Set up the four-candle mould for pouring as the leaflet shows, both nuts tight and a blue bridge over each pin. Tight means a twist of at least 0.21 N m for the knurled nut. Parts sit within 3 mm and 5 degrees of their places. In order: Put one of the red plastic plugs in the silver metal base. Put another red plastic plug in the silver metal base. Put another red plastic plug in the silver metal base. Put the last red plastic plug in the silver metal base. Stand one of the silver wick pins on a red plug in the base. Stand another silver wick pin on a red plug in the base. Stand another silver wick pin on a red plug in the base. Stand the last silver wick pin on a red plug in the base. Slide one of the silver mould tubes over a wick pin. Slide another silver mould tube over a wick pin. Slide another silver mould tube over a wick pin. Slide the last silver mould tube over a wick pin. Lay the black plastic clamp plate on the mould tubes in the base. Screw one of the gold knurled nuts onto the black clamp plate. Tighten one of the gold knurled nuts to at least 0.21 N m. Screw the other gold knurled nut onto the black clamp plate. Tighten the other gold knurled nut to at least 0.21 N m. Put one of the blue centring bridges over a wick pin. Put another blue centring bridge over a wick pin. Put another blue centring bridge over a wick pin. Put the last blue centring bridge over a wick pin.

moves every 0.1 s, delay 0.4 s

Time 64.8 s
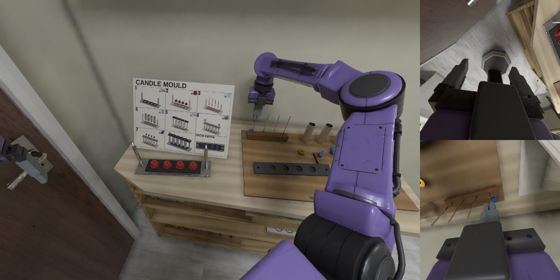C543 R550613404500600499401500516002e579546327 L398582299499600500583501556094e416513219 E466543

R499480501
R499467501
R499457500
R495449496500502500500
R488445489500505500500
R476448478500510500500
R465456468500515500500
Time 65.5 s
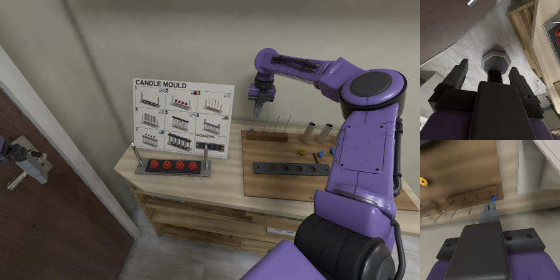C543 R550607405500600499401501516002e578543326 L398582299499600500583501556094e416513219 E466543

R456467460500520500500
R450476456499523500500e491471479
R446484457499524500500e486473481
R444489460499525500500
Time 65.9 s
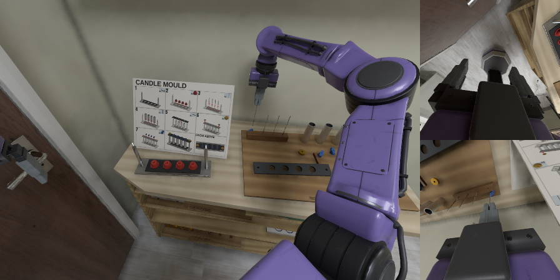C543 R545591401500600500403500523002e576535322 L398582299499600499583501556094e416513219 E466543

R443494463499525500500
R441497465499525500500
R439499467499525500500
R438501469500525500500
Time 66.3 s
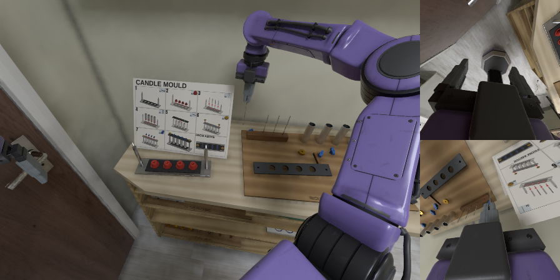C543 R530583388500600500411500545002e572526316 L398582299499600500583501556094e416513219 E466543

R436504472500525501500
R435506475500525501500
R434508478500525501500
R433509481500525501500
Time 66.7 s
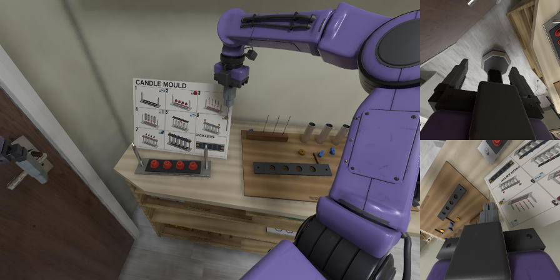C543 R511582377500600499426501568002e561519311 L398582299499600500583501556094e416513219 E466543

R433510481500525501500
R432510481500525501500
R433510481500525500500
R433511481500525500500
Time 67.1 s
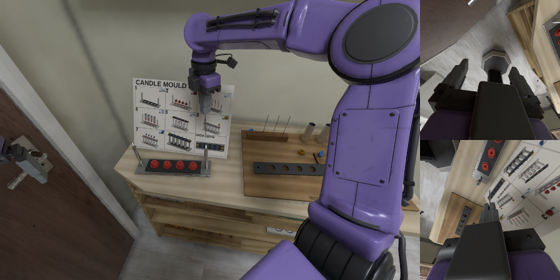C543 R491583369500600499447501585002e545516309 L398582299499600500583501556094e416513219 E466543

R433515481500524501500
R435520482500524501500
R442529485500521501500
R452537488500517501500
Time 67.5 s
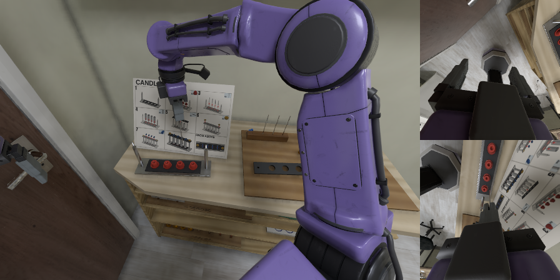C543 R470586364500600499473501596002e528518307 L398582299499600500583501556094e416513219 E466543

R468538493500511501500
R482533496
R493521499501503501500
R498511500
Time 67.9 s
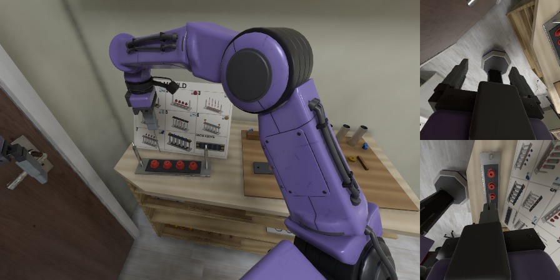C543 R450593358500600499498501600002e513525306 L398582299499600500583501556094e416513219 E466543

hold
hold
hold
hold
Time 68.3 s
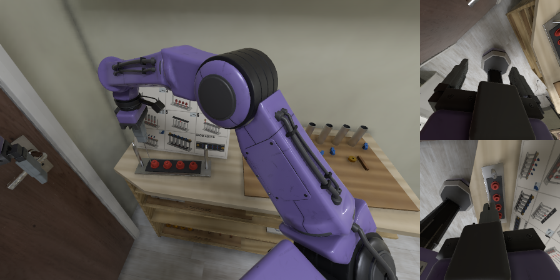C543 R443603357499600500505501600002e509529307 L398582299499600500583501556094e416513219 E466543

hold
R501503506
R502505512
R503507516
R503507516
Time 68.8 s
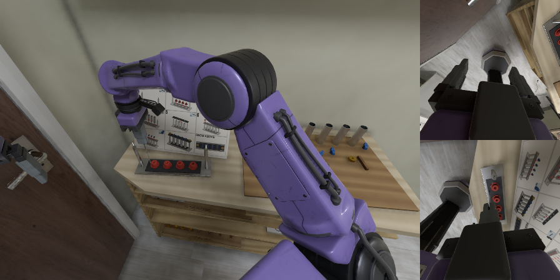C543 R443603357499600500505500600002e508529307 L398582299499600500583501556094e416513219 E466543

R503508510
R502509505
R502513501
R501517499
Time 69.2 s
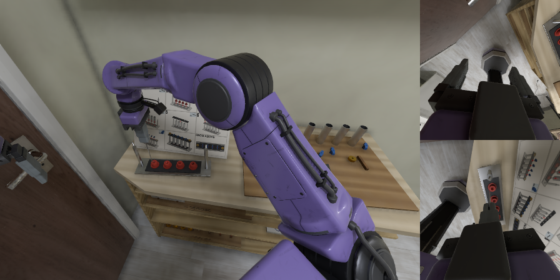C543 R444605361499600500505500600002e508531309 L398582299499600500583501556094e416513219 E466543

R500520499
R500520499
R500515500
hold
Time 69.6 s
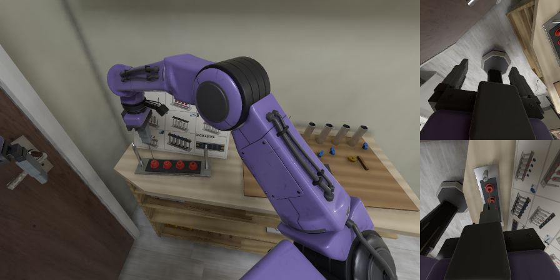C543 R445609362499600500505500600002e508533310 L398582299499600500583501556094e416513219 E466543

hold
hold
hold
hold
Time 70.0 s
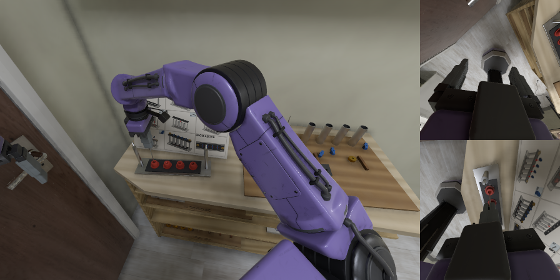C543 R445614362499600500505500600002e507534311 L398582299499600500583501556094e416513219 E466543

R500502500499500499518
hold
R500501500
R500499500500500500500
R500497499
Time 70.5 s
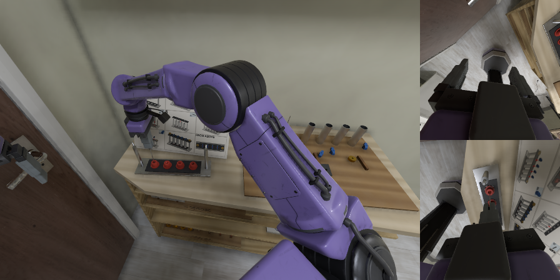C543 R445614362499600500505500600014e507534311 L398582299499600500583501556094e416513219 E466543

R500493500
R500487500
R500481500
R510477502500503500500
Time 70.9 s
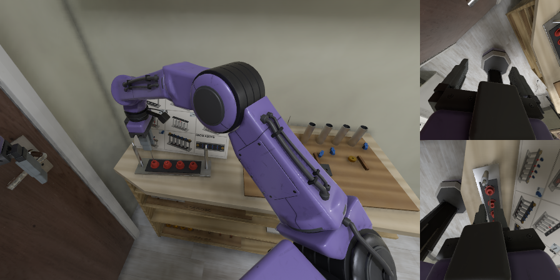C543 R444614362499600499505501600020e507534311 L398582299499600500583501556094e416513219 E466543

R527475506500509500500
R545478511500515500504
R559483513500520500500
R566489514500522500500
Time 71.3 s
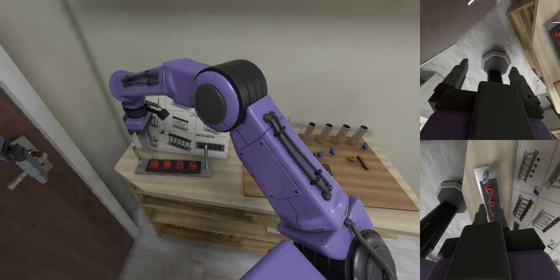C543 R445609362499600500506500600020e508533310 L398582299499600500583501556094e416513219 E466543

R570492514500523500500
R572494513500524500500
R573496513500524499500
R574497513499524499500
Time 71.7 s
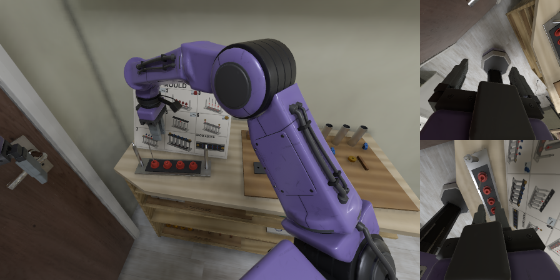C543 R461603366499600500524500597024e517524308 L398582299499600500583501556094e416513219 E466543

R573497514499524499503
R572497515500524500500
R572498516500524500496
R572498517500524499497
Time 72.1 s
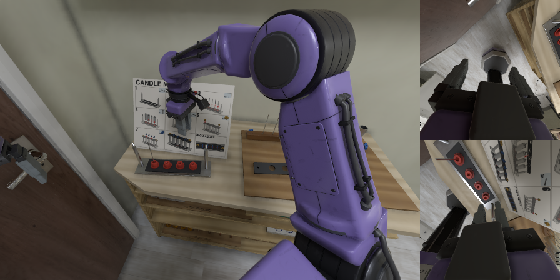C543 R483602370499600501548500588024e529517306 L398582299499600500583501556094e416513219 E466543

R571499519500524499500
R570499521500524499500
R568499524500524499500
R567498526500524499500
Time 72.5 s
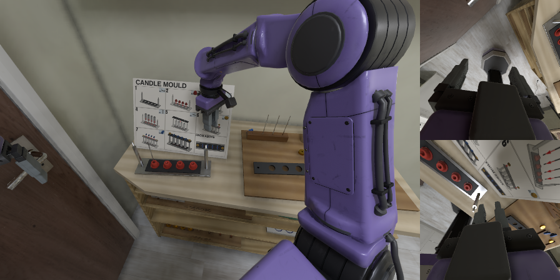C543 R506601375499600501569501572024e539514305 L398582299499600500583501556094e416513219 E466543

R566498529500524500504
R565498533500524500500
R563499537500524500500
R560500540500523499500
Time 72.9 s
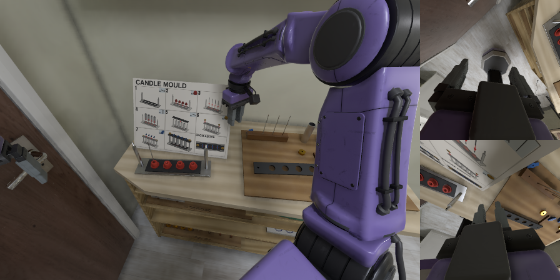C543 R527601383499600501586500551024e546514307 L398582299499600500583501556094e416513219 E466543

R556501540500522499500
R547503535500518499500
R533507525501513499503
R520508515501508499500
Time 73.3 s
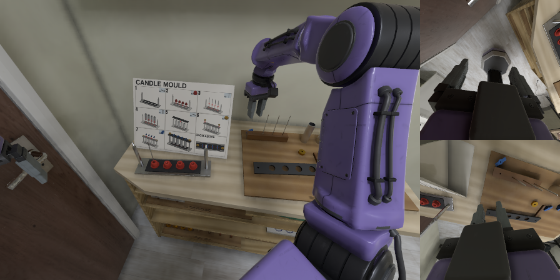C543 R547600394499600500596501527028e551519314 L398582299499600500583501556094e416513219 E466543

R509506507501504499495
hold
hold
hold
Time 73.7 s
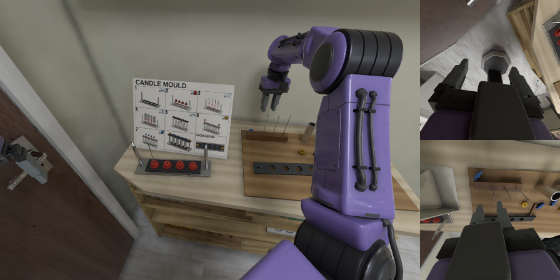C543 R560602403500600500599500511031e555527321 L398582299499600500583501556094e416513219 E466543

hold
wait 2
R499506499
R499514499500500501500
R499521500
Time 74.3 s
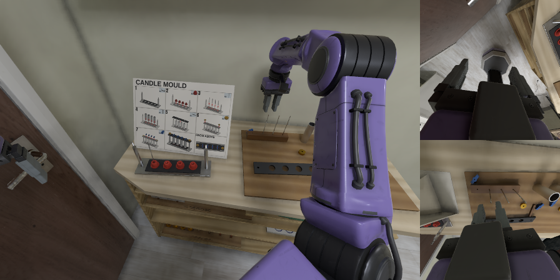C543 R561603404500600501600500509026e555527322 L398582299499600500583501556094e416513219 E466543

R499524501
R499524501
R499521501
R500514500
R500507500
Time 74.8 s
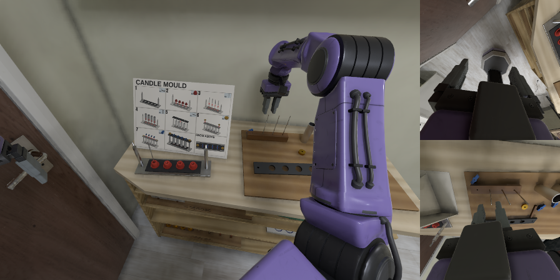C543 R561607404499600501600500509026e555529323 L398582299499600500583501556094e416513219 E466543

hold
hold
hold
R500500500500500500474
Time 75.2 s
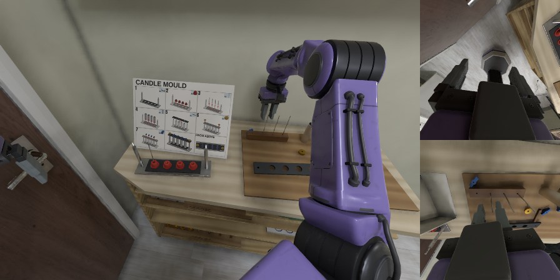C543 R560613404499600501600501510026e555530325 L398582299499600500583501556094e416513219 E466543

hold
hold
hold
hold
hold
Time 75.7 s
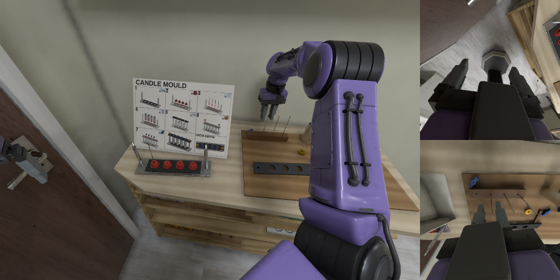C543 R560613404499600501600501510004e555530325 L398582299499600500583501556094e416513219 E466543

R499491499
R499481499
R500468500
R498460498500499500500
R487461487500493500500
R474468474500487500500
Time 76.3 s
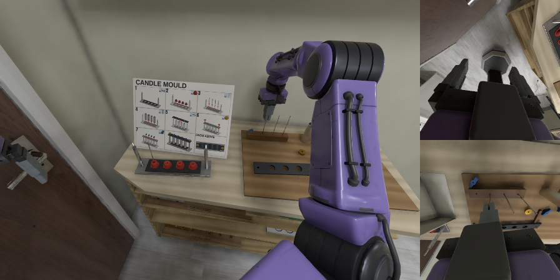C543 R560612404500600501600500509002e555530324 L398582299499600500583501556094e416513219 E466543

R460480461500481500500
R450489454500477500500
R443496452499475500500
R440500454499474500500
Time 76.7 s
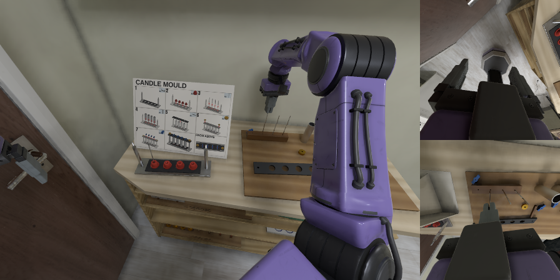C543 R558601402499600501599501513002e554524319 L398582299499600500583501556094e416513219 E466543

R438501459499474500500
R437500463499473500500
R436500467499473500500
R435500469499473500500
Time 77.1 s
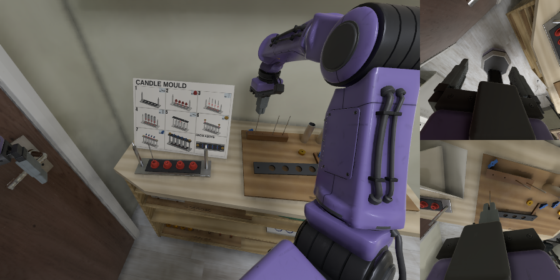C543 R543597389499600502593500536002e550515308 L398582299499600500583501556094e416513219 E466543

R433501472500474500500
R431502474500474501500
R428502475500474501500
R426502476499474501500
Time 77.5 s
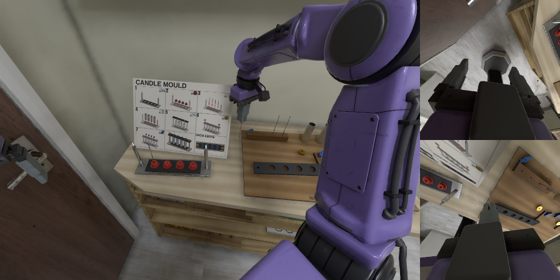C543 R523597377500600501579500561002e545512301 L398582299499600500583501556094e416513219 E466543

R425502476499473500500
R425502476500473500500
R426501477500473501500
R428501477500474501500
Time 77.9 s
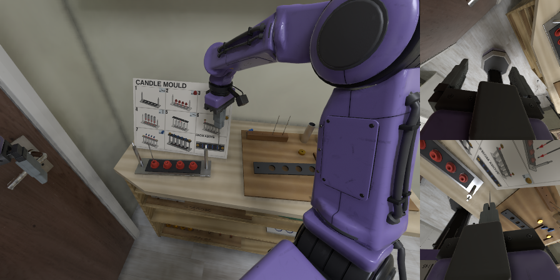C543 R502598369499600501559500581002e538512300 L398582299499600500583501556094e416513219 E466543

R431503478500475501500
R435507480500476501500
R449512484500481501500
R465516489500487501500
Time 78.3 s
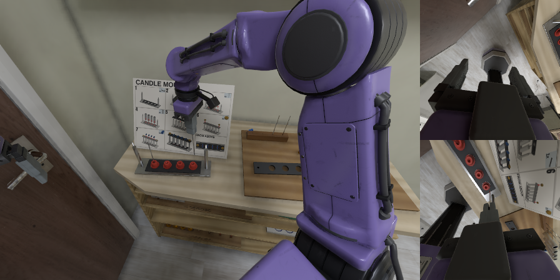C543 R478598362500600500533500594002e529515302 L398582299499600500583501556094e416513219 E466543

R482513494
hold
R498503499
hold
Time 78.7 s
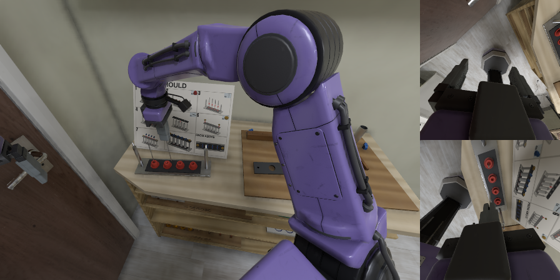C543 R459600355500600500509500600002e520520304 L398582299499600500583501556094e416513219 E466543

hold
hold
hold
hold
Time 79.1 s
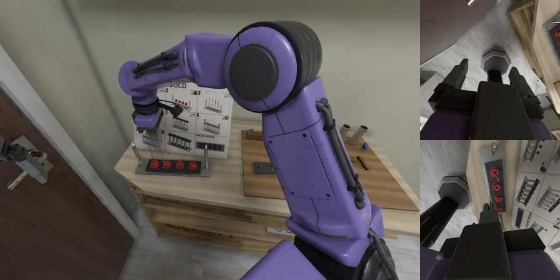C543 R456603354499600500505500600002e518520304 L398582299499600500583501556094e416513219 E466543

R501502508
R502505516
R502506522
R502507522
R502508516
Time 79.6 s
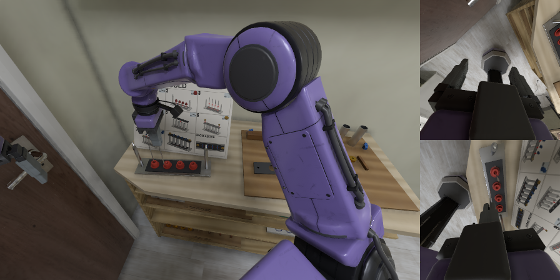C543 R456603354499600500505500600002e518521304 L398582299499600500583501556094e416513219 E466543

R501509509
R500513503
R500517501
R500520500
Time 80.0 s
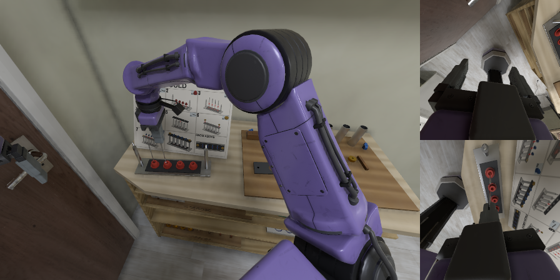C543 R457605360499600500505501600002e517524308 L398582299499600500583501556094e416513219 E466543

R500520500
R500515500
hold
hold
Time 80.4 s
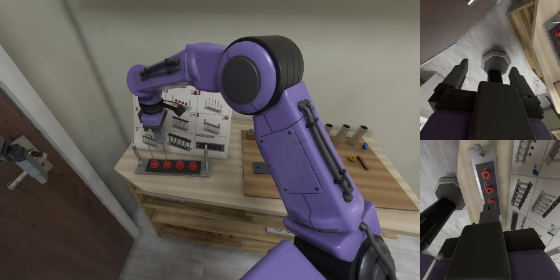C543 R457609362499600500505500600002e516526310 L398582299499600500583501556094e416513219 E466543

hold
hold
hold
R500501500500500500518
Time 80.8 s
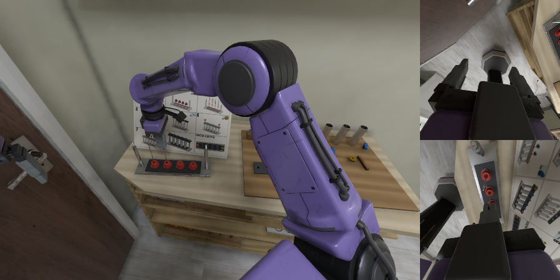C543 R457614362499600500505501600002e516527311 L398582299499600500583501556094e416513219 E466543

hold
hold
hold
R500497500
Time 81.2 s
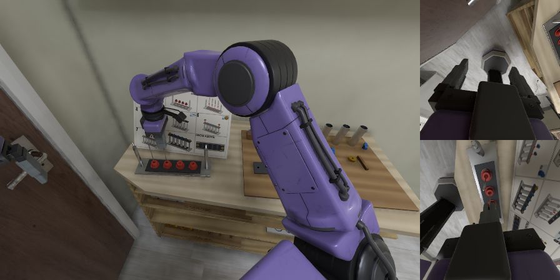C543 R457614362499600500505500600017e516527311 L398582299499600500583501556094e416513219 E466543

R501493501
R501487501
R500481501
R509477502500502500500
R526474505500506500500
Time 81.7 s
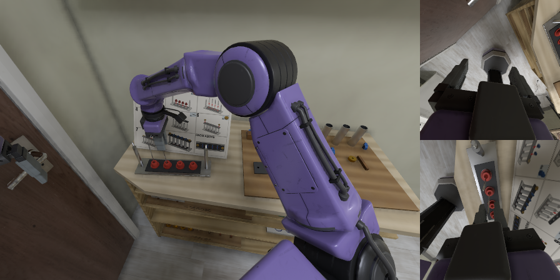C543 R457614362499600500505500600020e516527310 L398582299499600500583501556094e416513219 E466543

R546477508500509499504
R561483510500512500500
R569490512499514500500
R572495513499515500500
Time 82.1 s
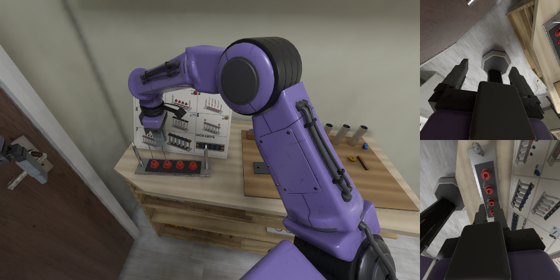C543 R458608362499600500506500600020e519524309 L398582299499600500583501556094e416513219 E466543

R572497514499515499500
R571497514500515499500
R570497514500515499503
R570496514500515499500
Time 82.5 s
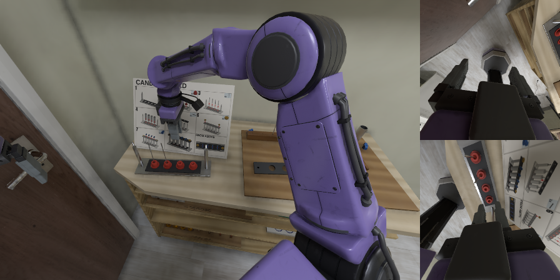C543 R476603366498600500519500598024e531517307 L398582299499600500583501556094e416513219 E466543

R571496515500515499496
R571497517500515500500
R570498518500515500500
R569499519500516499500
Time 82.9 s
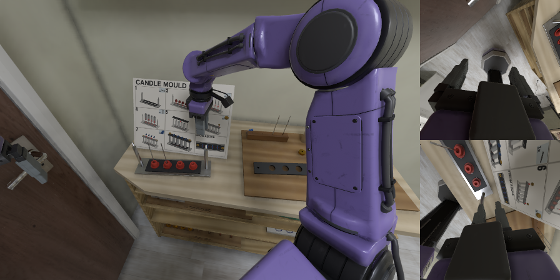C543 R498601370499600500535500594027e542514305 L398582299499600500583501556094e416513219 E466543

R569498521499516499500
R568497523499516499500
R567497526500515500500
R566499528500515499505
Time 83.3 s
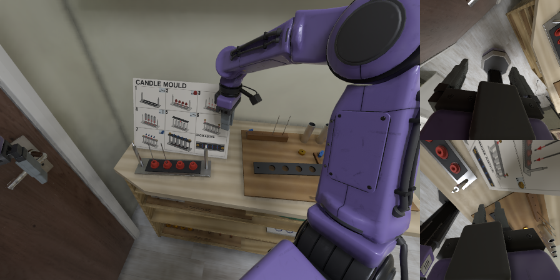C543 R520600376498600500550500587023e552513304 L398582299499600500583501556094e416513219 E466543

R564500532500515499500
R562500535500515499500
R558499538500515499500
R555499539501514499500
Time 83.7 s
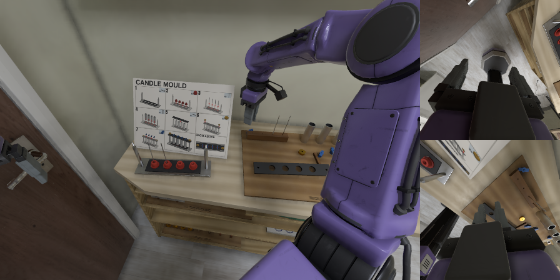C543 R541600383498600500564501577023e559516307 L398582299499600500583501556094e416513219 E466543

R546502534501512499500
R534507525501508499503
R520509515
R509507507501502500495
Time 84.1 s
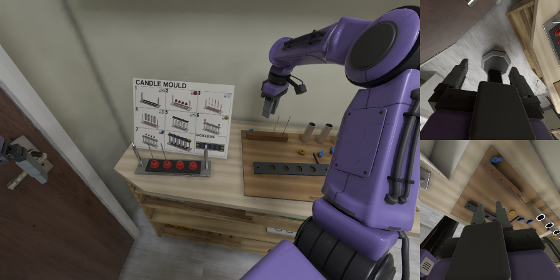C543 R561599394499600500575501566028e564523315 L398582299499600500583501556094e416513219 E466543

hold
hold
hold
hold
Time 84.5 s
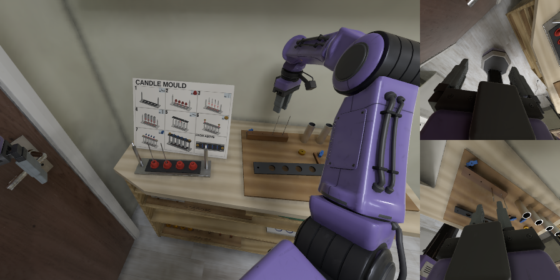C543 R571602402499600500581501559030e565528320 L398582299499600500583501556094e416513219 E466543

hold
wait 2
R499499500
hold
R499499500
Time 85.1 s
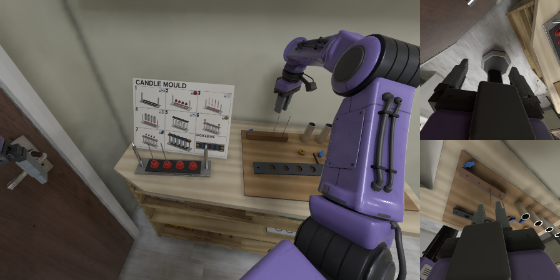C543 R572602403499600501581500558026e566529321 L398582299499600500583501556094e416513219 E466543

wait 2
R500508500
R501516500
R502524500
R502527500
R501527500
R500523500
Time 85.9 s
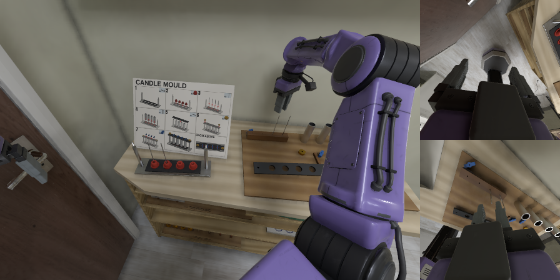C543 R571603403499600501581500558026e566529321 L398582299499600500583501556094e416513219 E466543

R500515500
R500508500
hold
hold
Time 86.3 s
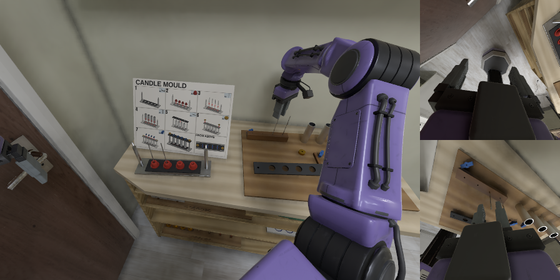C543 R572611403499600500581501558026e566531323 L398582299499600500583501556094e416513219 E466543

hold
R499500499500500500474
hold
hold
